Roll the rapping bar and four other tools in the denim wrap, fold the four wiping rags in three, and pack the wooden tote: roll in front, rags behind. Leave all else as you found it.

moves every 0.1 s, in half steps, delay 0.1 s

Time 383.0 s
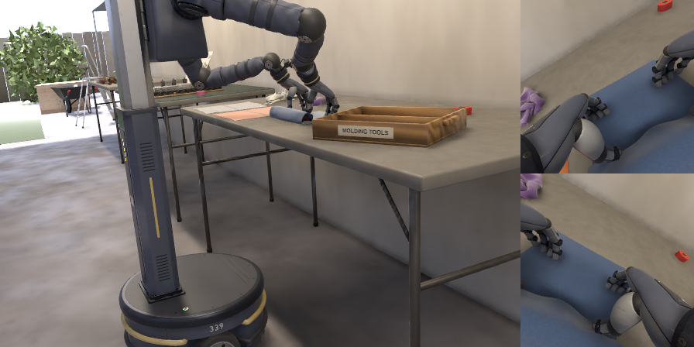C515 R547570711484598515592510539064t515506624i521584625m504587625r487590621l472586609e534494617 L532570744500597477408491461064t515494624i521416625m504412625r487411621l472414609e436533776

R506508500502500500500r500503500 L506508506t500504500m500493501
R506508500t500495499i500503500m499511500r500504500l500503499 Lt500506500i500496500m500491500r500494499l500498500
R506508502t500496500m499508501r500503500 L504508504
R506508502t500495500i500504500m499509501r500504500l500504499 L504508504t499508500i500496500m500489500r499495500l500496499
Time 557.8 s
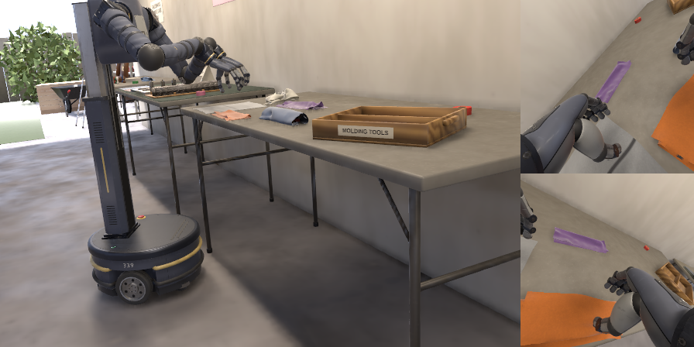C515 R465546786509599507599491494057t515510624i521583625m504583626r487583621l473586609e400507707 L468546838508599492401509506057t515489625i521417626m504417626r487417622l472414609e402534903

B500500576
B500500572
B500500567
B500500560
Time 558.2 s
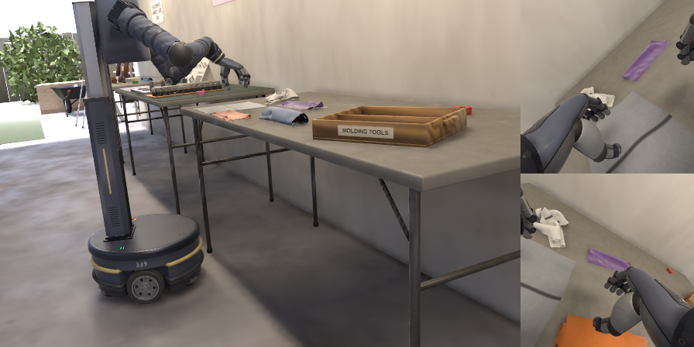C515 R470546814508599508598491516057t515510624i521583625m504583626r487583621l473586609e424507724 L461546866510599494402509484057t515489625i521417626m504417626r487417622l472414609e381534915

B500500552
B500500545
B500500537
R500500498 L500500498 B500500528
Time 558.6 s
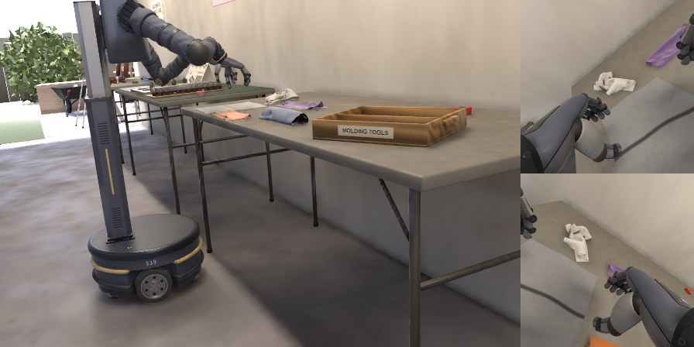C515 R469546833506599509595491530057t515510624i521583625m504583626r487583621l473586609e439507738 L453546883511599496405509470057t515489625i521417626m504417626r487417622l472414609e366534920

B500500518
R500500496500502500500 L502500496 B500500508
hold
R500500498500500500500
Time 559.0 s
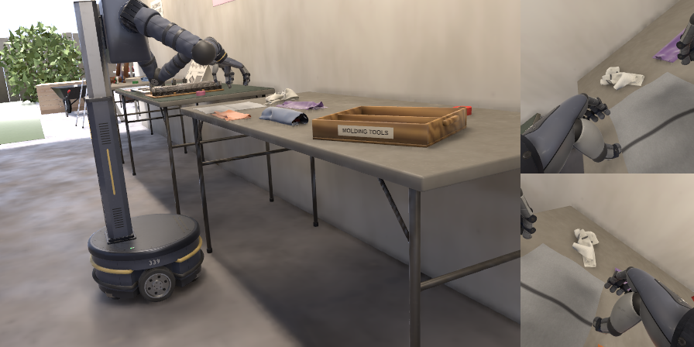C515 R468546839506599510594491534057t515510624i521583625m504583626r487583621l473586609e443507744 L450546888511599496407509465057t515489625i521417626m504417626r487417622l472414609e360534921

hold
hold
R504508504 L504508502
R510518505498500502500 L510520505500500502500
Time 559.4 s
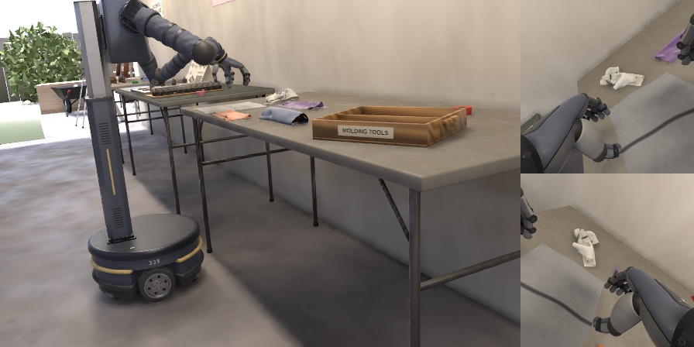C515 R468546838506599510594491534057t515510624i521583625m504583626r487583621l473586609e443507744 L450546887511599496407509465057t515489625i521417626m504417626r487417622l472414609e360534921

R519536511496500504500 L523538506500500506500
R527550514496500506500 L531550508499500508500l500501500
R527560514496498506500 L533558508499500508500
R523560510496500504500 L527558506498500506500
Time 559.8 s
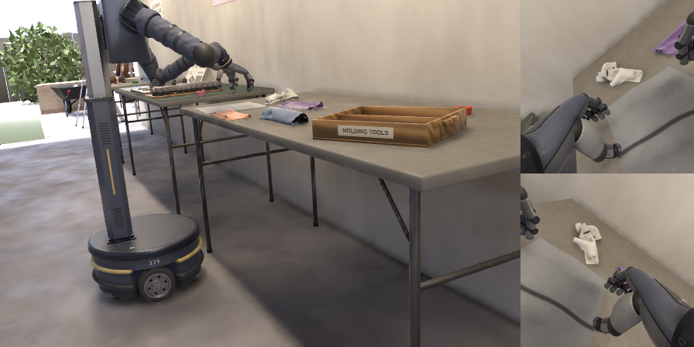C515 R473555841502600507594495534057t515510624i521583625m504583626r487583621l473586609e443509747 L455555889506600496406504465057t515489625i521417626m504417626r487417622l472415609e361535919

R515556507496500504500 L516554505500500504500
R510550505e497510512 L506550506500500502500
R506542504 L502542504
R504532500500500500500 L502534502
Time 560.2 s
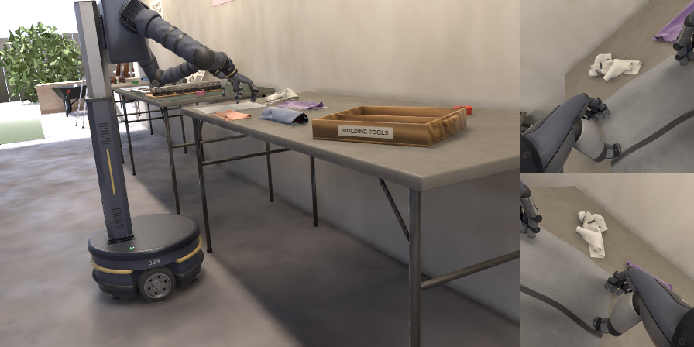C515 R476566842500600505594499535057t515510624i521583625m504583626r487583621l473586609e442513750 L458566890503600495406501466057t515489625i521417626m504417626r487417622l472415609e362536917

R500524498 L502522498
R500514498 L500512498
L500506498
hold
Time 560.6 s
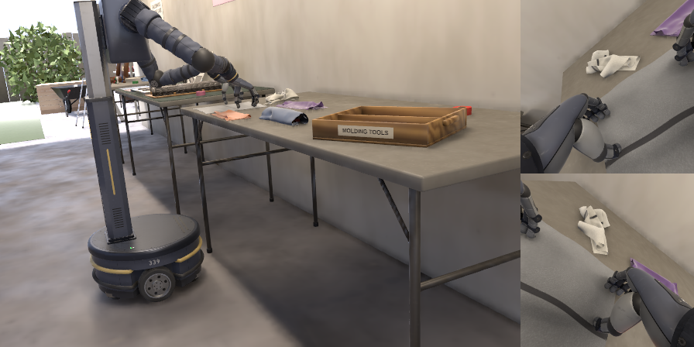C515 R476571842499600505594499535057t515510624i521583625m504583626r487583621l473586609e441514751 L458571890503600495406501466057t515489625i521417626m504417626r487417622l472415609e361537916

R500500500
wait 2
R500502500 L500502500
R500506500 L500506500
R500508500 L500508500
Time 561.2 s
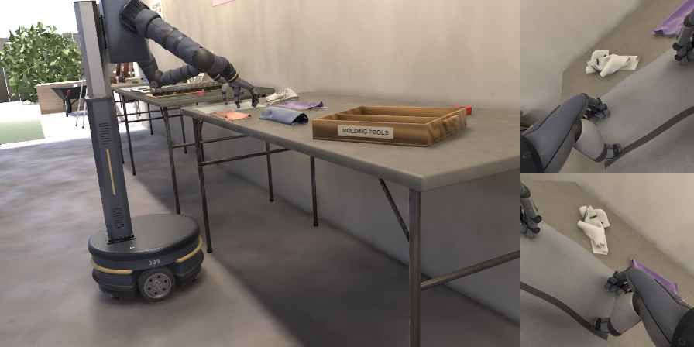C515 R476571842500600505594499535057t515510624i521583625m504583626r487583621l473586609e441514751 L458571890503600495406501466057t515489625i521417626m504417626r487417622l472415609e361537916

R500508500 L500506500
R500508500 L500508500
Rt500501500m500501500
R500510500 Lm500499500
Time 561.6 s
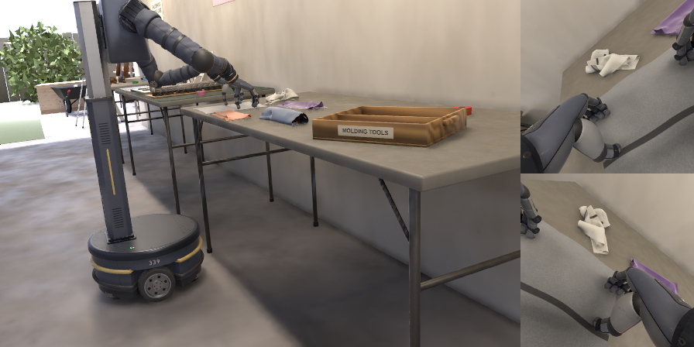C515 R476572842500600505594498535057t515510624i521583625m504582625r487583621l473586609e441515751 L459572890504600495406502466057t515490624i521417626m504417625r487417622l472415609e360537916

L500510500t500499500
hold
R500508500t500504500i500497500m500498500r500497500l500497500 L500508500t500497500i500503500m500502500r500503500l500503500
Rt500507500m500499500r500494500l500494500 Lt501494500r500506500l500506500
Rt501514499i500494500m500497500 Lt501487499i499507500m500504500r500506500
Rt501519498i500492499m500495500r500496500l500496500 Lt501481498i499509499m500505499r500505500l500504500
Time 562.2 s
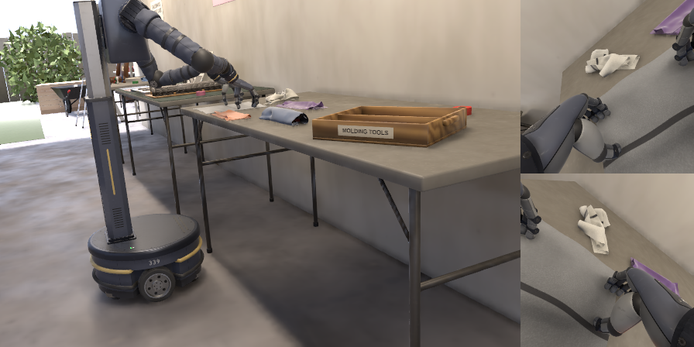C515 R476572842500600505594499535055t515511624i521581625m504582625r487581622l473582609e441515751 L458572890503600495406502466055t515489624i521420626m504418625r487419622l473418610e361537916

Rt501517498i500491499m500494500r500497500l500497500 Lt501482497i500509498m500506499r500504500l500503500
R498508500500500500500t500513498i500492499m500493500r500495500l500495500 Lt501487498i500508499m500508500r500506500l500506500
Rt500509498i500493499m500492500r500493500l500494500 L498508500t501491498i500507499m500508500r500507500l500507500
R496508498500500500500t500507499i500494499m500493500r500493500l500493500 Lt500494499m500507500r500506500l500506500
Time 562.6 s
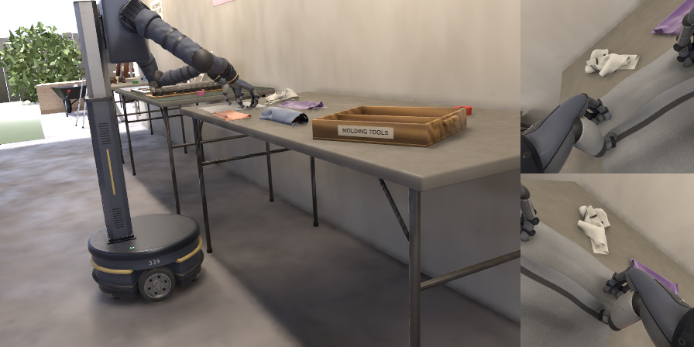C515 R477572842500600505594498535028t516531622i521571625m504576624r487575622l473577609e441515751 L459572890504600495406502466027t516469622i521430624m504424624r487426622l472424609e360537916

Rt500506499i500494499m500494500r500494500l500494500 L498508500t500494499i500505499m500506500r500506500l500505500
R498508498m500495500r500495500l500495500 Li500505499m500505500l500504500
Rt500504499i500496500m500495500r500496500l500496500 L498508500500500500500t500496500r500504500l500504500
R498508498t500504499i500496500r500496500l500496500 L498508500t500496499i500504500m500503501r500504500l500504500
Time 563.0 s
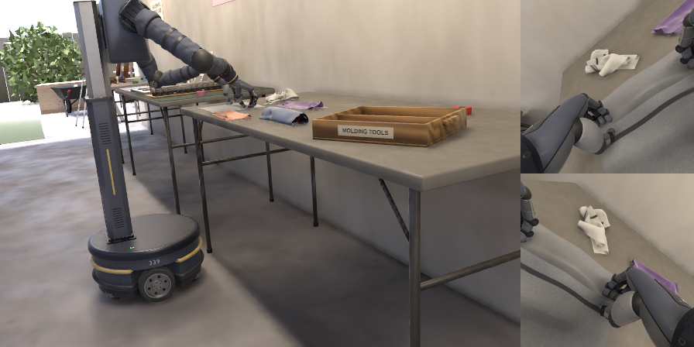C515 R476572842501600505594497535012t516538621i521564623m504568623r488567622l473569609e440515751 L459572890504600496406502466012t516462621i521437623m504433623r487433622l472431610e360537916

R498510498i500496500m500497501r500497500 Li500503500m500503501l500504500
R500508498500500500500t500503500m500497501r500497500l500497500 L498510500t500496499i500503500m500504500r500503500
Rt500503500i500497500r500497500l500497500 Li500503500m500504500r500503500l500503500
R498510498t500503500i500497500m500498501r500497500l500497500 Lt500497499i500503500
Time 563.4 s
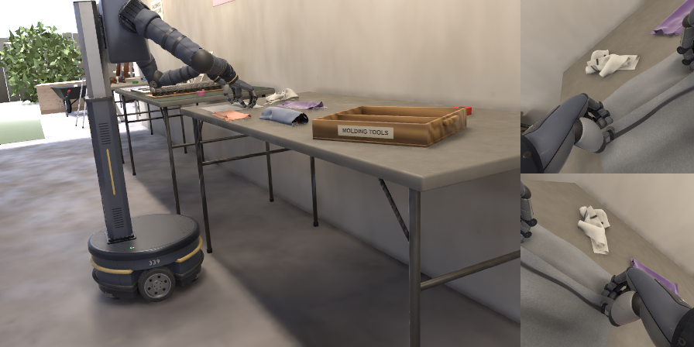C515 R476572842502600506594496535004t516542620i521559623m504563623r488563622l473565609e440515751 L459572890505600496406503466005t517459620i521441623m504436623r487437622l472436610e360537916

Rt500504499i500497500m500498501r500497500l500497500 Lt500497500m500502501r500502500l500502500
Ri500496499m500497501r500497500l500497500 L498510500500498500500t500496499i500504499m500502500r500502500l500502500
Rt500505499r500497500l500497500 Lm500502500l500502500
Rt500505498i500496499m500497500 L498510502500500502500t500495499i500505499m500503500r500502500l500502500
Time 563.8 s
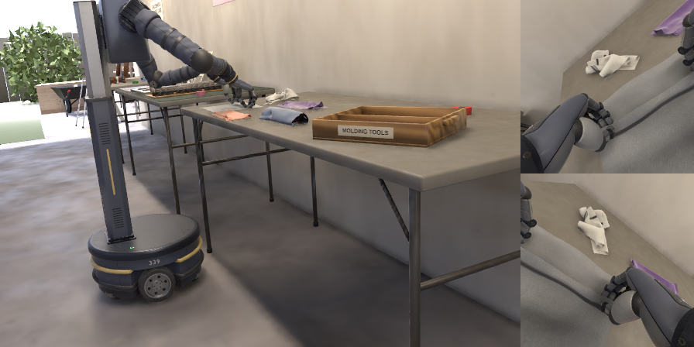C515 R476572842502600506594496535001t516543621i521558624m504560623r488559622l472561609e440515751 L459572889506600496406504465002t517458621i521441624m504439623r487440622l472438610e360537915

Rt500506498i500495499l500498500 L498510502
R498510498r500499500 Ll500501500
Rr500499500 Lt500494498i499506498m500503500r500502500l500502500
Rt500507498i499495498m500497500l500499500
Rr500499500
Ri500494498 Lr500501500
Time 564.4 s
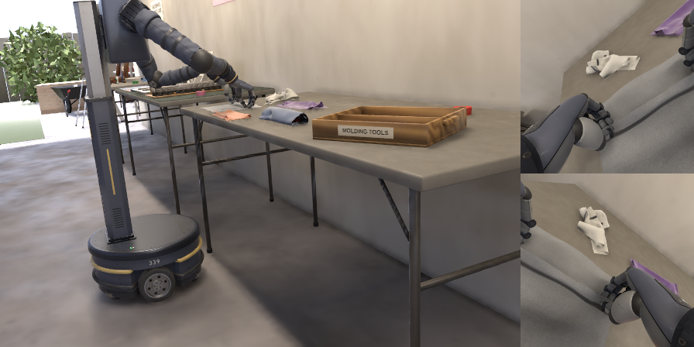C515 R476572842502600506594496535000t516543621i521558624m504559624r488556622l472558609e440515751 L459572889506600496406504465001t517457621i520441624m504441624r487444622l472442610e360537915

Rm500497500r500499500l500499500 Li500507498l500501500
Ri500493498
Rt500507497r500499500 Lm500502500
Lt500493498m500503500
R498510498t500508497
R498508498500502500500 L496508502r500501500
R498502498 L496504502t500492497i500508498l500501500
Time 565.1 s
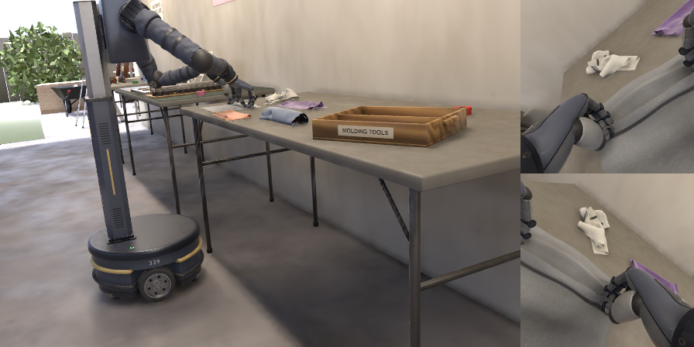C515 R476572842502600506594496535000t516543621i521558625m504558624r488555622l472557609e440515751 L459572889506600496406504465000t517457622i521442624m504442624r487444622l472443610e360537915

R496494496502500502500m500497499r500499500l500499500 L494496504500500500500m500503499r500501500
R494484496502500500500i500492498 L490486507500500498500r500501500
R488474495504500498500m500497499 L486476503500500496500m500503499r500501500l500501500
R479468493504500496500 L482470499500500494500t500491497i499508497r500501500
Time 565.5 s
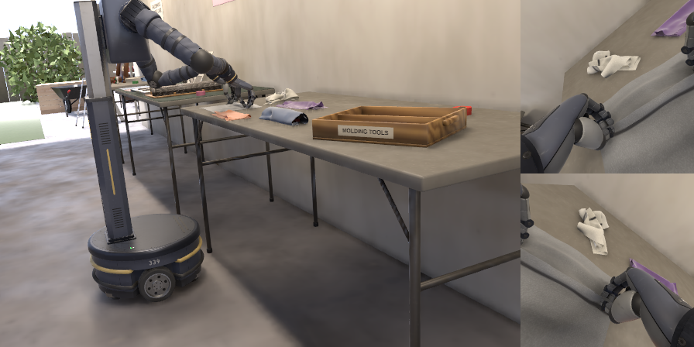C515 R475570842502600507594496535000t516543622i521558625m504557624r488554622l472556609e440515749 L458571890506600496406504465000t516457622i521443625m504443624r487445622l472444610e359537916

R475468492504500494500t500509496m500497499r500499500 L475470494502500494500r500501500
R473470490503500492500l500499500 L471472490503500492500m500503499l500501500
R471470490503500490500m500497499 L469472488503500492500r500501500
R467470488503500490500t500509497 L467472488503500490500
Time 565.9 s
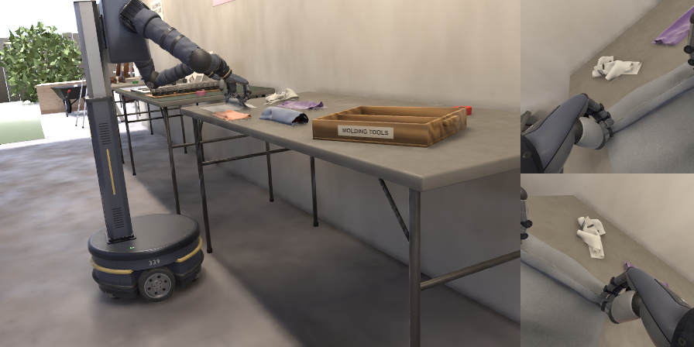C515 R471564840507599510593490534000t517543622i522557625m504557624r488553622l472556609e439515745 L453564889511599497407509465000t516457622i521442625m504444624r487447622l472445610e354538918

R465474489503500490500 L465474489505500490500i500509497
R465476489503500490500t500510497i499492497e493500484 L465476487505500490500
R465482487503500490500m500497499e493500484 L465478487503500490500
R465488487503500488500t500510496m500496499r500499500e487504485 L463484487503500488500t500491496l500501500
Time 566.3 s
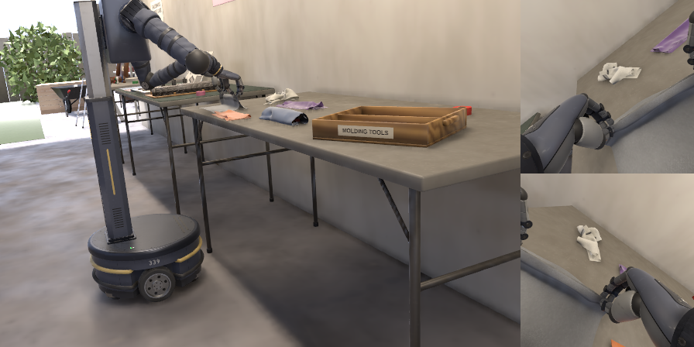C515 R464558838515598513592482534000t517543622i521557625m504557624r488553622l472555609e437515742 L446558886519598500408518466000t517457622i521443625m504444624r487447622l472445610e348539918

R463498489505500488500i499491497l501499500e481512485 L463494487505500488500
R463508487505500488500 L463506487505500488500r500501500
R463518487505500488500 L463518487505500488500
R465524487503500488500 L465524487505500488500e448498498
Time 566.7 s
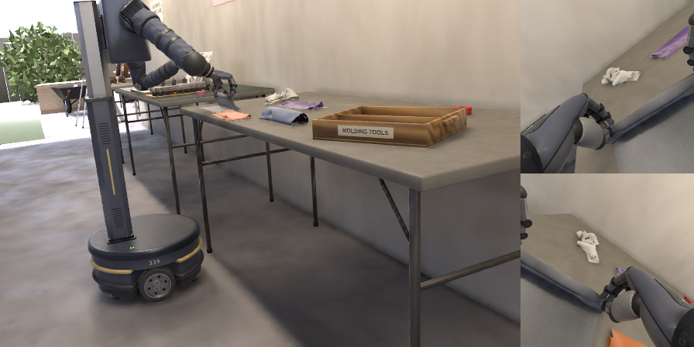C515 R457557835524596516590472533000t516543622i521558625m504556625r488552622l473554609e433517738 L439557884528596503410527466000t517457622i521443625m504444624r487447622l472446610e338539918

R465526487503500490500 L467528486505500488500
R465528487505500490500 L467528486503500490500
R467528488505500490500 L467526486503500490500
R469528488503500490500 L469524488503500490500
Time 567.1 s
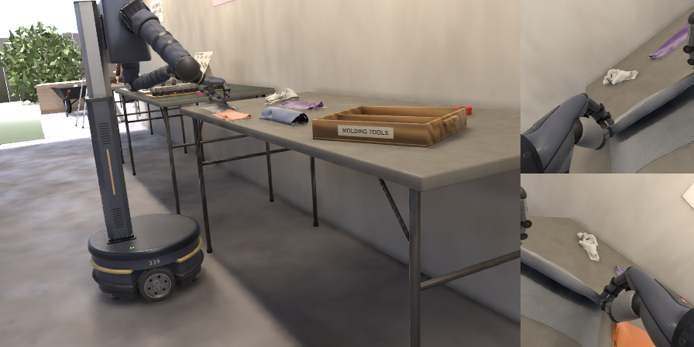C515 R450562832531593519588464532000t516543622i521558625m504556625r488552622l473554609e427521735 L432562881536593506413536467000t517457622i521443625m504444624r487448622l472446610e327539917

R471524488503500490500 L471524490503500490500
R473524490503500492500e483508493 L473524490503500492500
R481518493502500494500 L479520491504500494500
R490512495502500496500t501510496 L488512497502500496500
